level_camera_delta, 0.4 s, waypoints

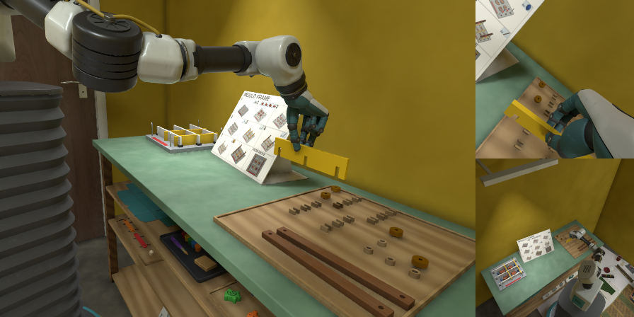R 156 162 721, 1 100 0, 79 0 62, 2, tips 14 38 124, 22 55 125, 5 55 126, -10 43 56, -22 42 51. Base. Camera 1126, 1 27 96, 100 -5 0

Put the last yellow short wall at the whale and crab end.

R407481616500479501498t503524490i498488495m500487494r500499501l500500500 B500500500
